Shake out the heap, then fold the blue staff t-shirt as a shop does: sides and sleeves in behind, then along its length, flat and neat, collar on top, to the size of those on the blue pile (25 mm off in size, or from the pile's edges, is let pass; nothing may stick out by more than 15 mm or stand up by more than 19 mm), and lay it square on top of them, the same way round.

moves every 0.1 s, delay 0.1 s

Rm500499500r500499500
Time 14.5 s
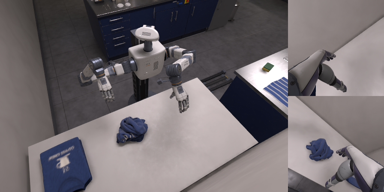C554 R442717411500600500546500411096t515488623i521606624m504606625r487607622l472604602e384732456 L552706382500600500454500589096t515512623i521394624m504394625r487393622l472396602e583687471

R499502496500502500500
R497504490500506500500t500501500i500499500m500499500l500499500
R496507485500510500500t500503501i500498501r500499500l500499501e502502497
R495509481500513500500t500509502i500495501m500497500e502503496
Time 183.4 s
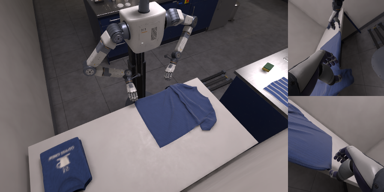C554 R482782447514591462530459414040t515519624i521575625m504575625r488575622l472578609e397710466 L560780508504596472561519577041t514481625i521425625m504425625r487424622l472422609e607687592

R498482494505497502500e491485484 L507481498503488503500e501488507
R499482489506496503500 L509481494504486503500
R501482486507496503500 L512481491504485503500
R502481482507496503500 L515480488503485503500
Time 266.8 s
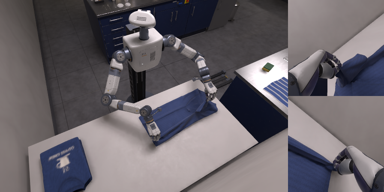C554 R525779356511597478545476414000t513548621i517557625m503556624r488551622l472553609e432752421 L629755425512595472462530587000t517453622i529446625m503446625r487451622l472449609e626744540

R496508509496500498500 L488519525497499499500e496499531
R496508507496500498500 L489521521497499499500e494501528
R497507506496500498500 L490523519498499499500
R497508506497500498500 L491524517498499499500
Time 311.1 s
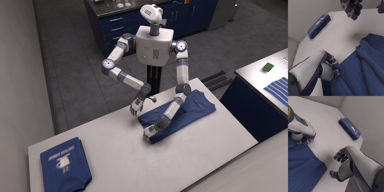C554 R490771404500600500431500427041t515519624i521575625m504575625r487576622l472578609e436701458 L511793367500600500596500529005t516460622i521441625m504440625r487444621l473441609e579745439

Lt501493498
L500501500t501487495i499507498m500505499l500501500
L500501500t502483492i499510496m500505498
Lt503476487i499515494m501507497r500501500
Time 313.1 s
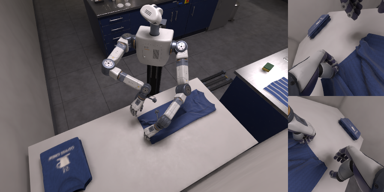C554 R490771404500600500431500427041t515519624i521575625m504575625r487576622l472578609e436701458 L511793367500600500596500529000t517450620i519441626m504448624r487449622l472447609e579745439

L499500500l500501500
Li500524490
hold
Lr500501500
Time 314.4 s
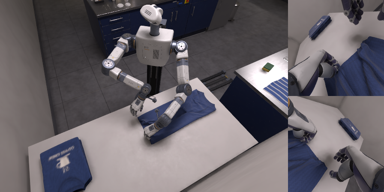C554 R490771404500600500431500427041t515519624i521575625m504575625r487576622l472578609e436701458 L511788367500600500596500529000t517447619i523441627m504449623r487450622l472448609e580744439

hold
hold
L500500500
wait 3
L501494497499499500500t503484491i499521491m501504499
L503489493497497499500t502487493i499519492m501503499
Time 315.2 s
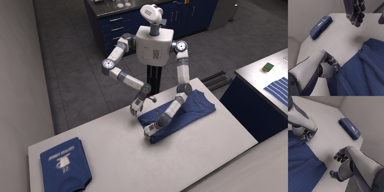C554 R490771404500600500431500427041t515519624i521575625m504575625r487576622l472578609e436701458 L511786367500600500595500530000t516447619i520441627m504450623r487450622l472448609e581743438

L504485489496496499500t502490495i500518493m500502499
L505484487496495499500t501491496i500517494
L506484485496495499500t501493497i499516494m500502500
L507486484495494498500t500494497i498515494m501501500
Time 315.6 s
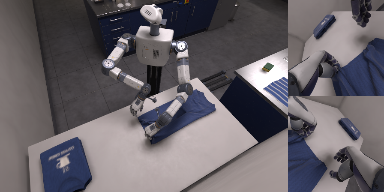C554 R490771404500600500431500427041t515519624i521575625m504575625r487576622l472578609e436701458 L513781363501600496594500535000t517447620i522441627m504449623r487450622l472448609e582741437

L508490482495493498500
L509491480494493498500t500495498i499515495l501501500
L510493479493493498500
L510494479493492498500i499514495
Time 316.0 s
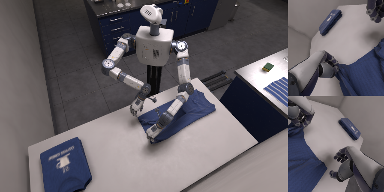C554 R490771404500600500431500427041t515519624i521575625m504575625r487576622l472578609e436701458 L516776356505599489590501543000t517448620i522441627m504449624r487450622l472448609e582738436

L510497479493492498500
L510499479493492498500t499495498
L509503480492492498500
L509505480492493498500
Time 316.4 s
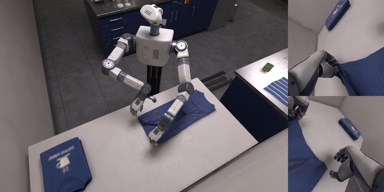C554 R490771404500600500431500427041t515519624i521575625m504575625r487576622l472578609e436701458 L521774347509598480585503553000t518448620i523440627m505449624r487450622l473449609e582736435

L508508481492493498500
L508509482492493498500t499496498
L507511484493493499500
L506511486493494500500
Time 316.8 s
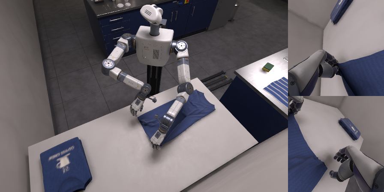C554 R490771404500600500431500427041t515519624i521575625m504575625r487576622l472578609e436701458 L524777339514595471579506561000t518448620i523440627m505449624r487450622l473449609e581737435

L505512488494494500500
L505513489494495499500
L505513490495495499500
L503512492496496500500
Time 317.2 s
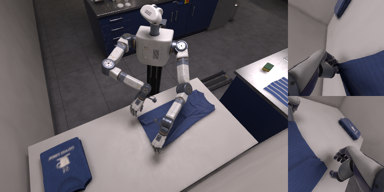C554 R490771404500600500431500427041t515519624i521575625m504575625r487576622l472578609e436701458 L527782333518592465574511566000t518448620i523441627m505449624r487450622l473449609e579738435

L502508496
hold
L501500499499500500500
hold
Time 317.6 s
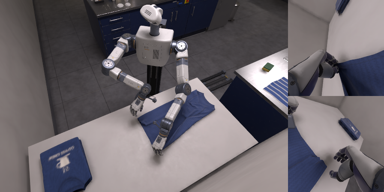C554 R490771404500600500431500427041t515519624i521575625m504575625r487576622l472578609e436701458 L528785331519591463572513568000t518448620i523441627m505449624r487450622l473449609e578739436

hold
hold
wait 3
L499496503502501500500
L499491506503503500500
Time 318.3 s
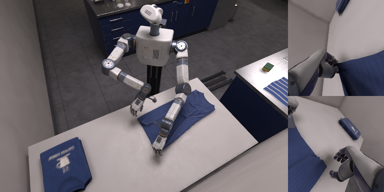C554 R490771404500600500431500427041t515519624i521575625m504575625r487576622l472578609e436701458 L528785331519591462572514568000t518448620i523441627m505449624r487450622l473449609e578739436

L498487509504504500500
L497488512506505500500
L495488513507505500500
L495489514507506500500
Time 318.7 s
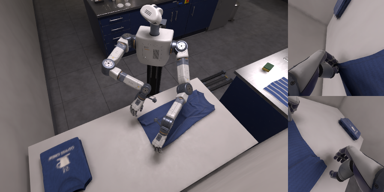C554 R490771404500600500431500427041t515519624i521575625m504575625r487576622l472578609e436701458 L527780336517593467576509565000t517448620i523441627m505449624r487450622l473449609e580738436

L493490516507507500500
L492491518507507501500
L491492519508507502500
L490493520508507502500
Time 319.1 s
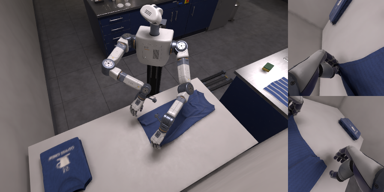C554 R490771404500600500431500427041t515519624i521575625m504575625r487576622l472578609e436701458 L524776342513596475581504558000t517448620i523441627m505449624r487450622l473449609e582737435

L490496520508507502500
L489500521508508502500
L489504521508508502500
L489506521507508502500e501502501
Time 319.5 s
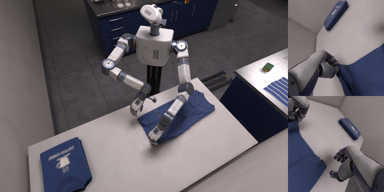C554 R490771404500600500431500427041t515519624i521575625m504575625r487576622l472578609e436701458 L520775350509598483586501551000t517448620i523441627m505449624r487450622l473449609e583737435

L489509520507508502500
L490511518507508502500
L490513517507507502500
L491515515506506503500
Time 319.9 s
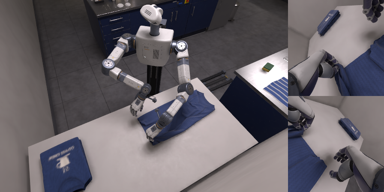C554 R490771404500600500431500427041t515519624i521575625m504575625r487576622l472578609e436701458 L515779359504600493592499539000t517448620i523441627m505449624r487450622l473449609e582739436

L492517512505506503500
L494517510505505502500
L495517508503504501500
L496515506501503500500
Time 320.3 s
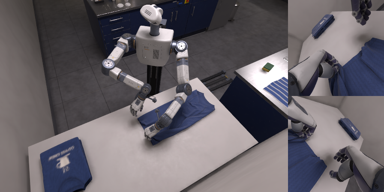C554 R490771404500600500431500427041t515519624i521575625m504575625r487576622l472578609e436701458 L511786364500600500595500532000t517448620i523441627m505449624r487450622l473449609e580741437

L497509504
hold
hold
hold
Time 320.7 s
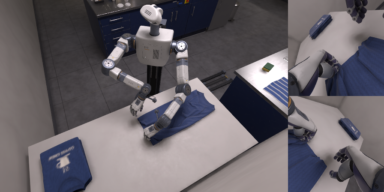C554 R490771404500600500431500427041t515519624i521575625m504575625r487576622l472578609e436701458 L510789365501600500595500530000t517448620i523441627m505449624r487450622l473449609e579743438

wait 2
L500501500t499500500i498510496m500499500r500498500l499497500
Lt498509503i498505498m500495501r500494500l500495500
Lt498518505i498499499m500491502r501493499l500491500
L499500500500500501500t498520505m500490502r500492499l500494500
Lt498519503i499497499m499490501r500492500l500492500
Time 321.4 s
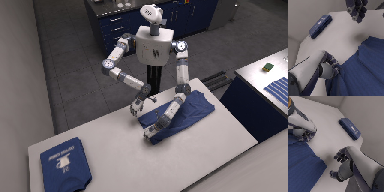C554 R490771404500600500431500427041t515519624i521575625m504575625r487576622l472578609e436701458 L510789365500600500595500530003t516459623i521441626m504443625r488444621l473442609e579743438

L499500500501500500500t499508501i500496500m500495500r500493501l500493500
L498500500501500499500t500504500i500495500m500496500r500494500l500493500
L498500500500500498500t500502500i500496500m500497500r500495500l500495500
L498500500500500498500t500504500i500495500m500496500r500495500l500495500
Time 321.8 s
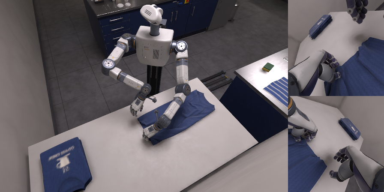C554 R490771404500600500431500427041t515519624i521575625m504575625r487576622l472578609e436701458 L510789366500600501595500530020t515471625i521437625m504436625r488436622l473434609e578742438

L498499499m500496500r500496500l500496500
L498498499501500499500t500503500i500497500l500497500
L497497498
L495495498500500499500m500499500r500499500l500499500
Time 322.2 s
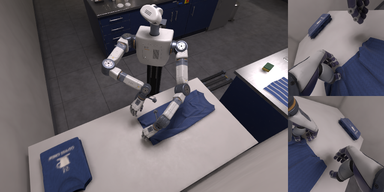C554 R490771404500600500431500427041t515519624i521575625m504575625r487576622l472578609e436701458 L509789365502600501595497530029t515475625i521431625m504431625r487431621l473429609e576742437

L493492497
L493488497t500501500i500499500r500499500l500499500
L494486497
Rt500501500i500499500m500499500r500499500l500499500 L496484498
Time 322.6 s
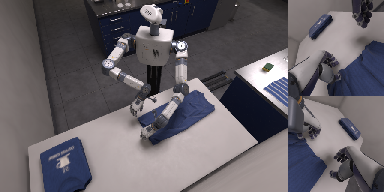C554 R490771404500600500431500427041t515519624i521575625m504575625r487576622l472578609e436701458 L507785364503600501595497530030t514476625i521430625m504430625r487430621l473428609e574739436

L501481499500499501500
Rr500498500 L507477500
Rt501505500i500497500m500498500l500499500 L514474503499498501500
Rt501500500i500499500m500499500l500498500 L519473504499498502500
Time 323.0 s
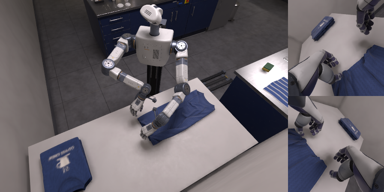C554 R490771404500600500431500427039t515520624i521574625m504574625r487574622l472577609e436701458 L508777364502600501595498531031t514476625i521430625m504430625r487429621l472428609e575737435

Rt500504500i500497500m500498500r500499500 L522476506500497502500
Rt499500500i500499500m500499500r500499500 L523481508500497502500
R500500499500498500500t500505499i500497499m500498499r500499500 L524488511500495501500
R501500499500497500500t501500500i500499500m500499500r500498500l500499500 L525493513500493500500
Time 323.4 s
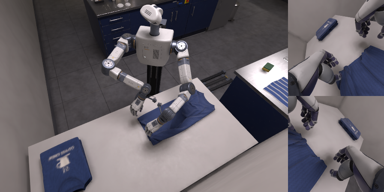C554 R490771404500600500431500427034t515523624i521571625m504572625r487573622l472575609e436701458 L516768367500600500594500535031t514476625i521430625m504430625r487429621l472428609e586738436

R502500498499496501500t500499500i500501500 L528495516501491500500e535506511
R502500497499496501500m500501500l500498500 L531496518501491500500
R503500495499496501500t500504500i500498500m500499500 L534497521501491500500
R503500494499496500500t500501500i500498500m500498500r500499500l500498500 L535497523500492500500
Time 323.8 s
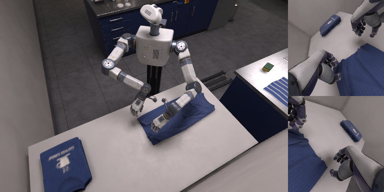C554 R491771403499600499435499424033t515523624i521571625m504572625r487571622l472573609e436701458 L528766374500600500589500547031t514476625i521430625m504430625r487429621l472428609e599741441

R504500494500496500500t500504500 L537497524500492500500
R504500494500496500500t500498500i500501500m501500500r500498500 L538497525501491500500
R506500493499496500500t500503500i500498500m500499500r500499500 L538498526501491500500
R506500491499497501500t500498500i500501500m500501500r500499500l500499500 L538498526501491500500
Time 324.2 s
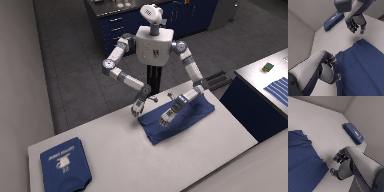C554 R492771400499600499440498420029t515525624i521570625m504570625r487570622l472572609e436701458 L543765384499600500582501557031t514476625i521430625m504430625r487429621l472428609e616743450

R505500491499497501500t500504500i500498500m500499500r500499500 L537498526501492500500
R506500491499496500500t500499500i500501500m500501500r500498500l500498500 L536499526501492500500
R506500491499496500500t500504500i500497500m500498500r500499500 L534500525500491500500
R506500490500496500500t499500500i500498500m500497500r500499500l500498500 L532500524500491499500
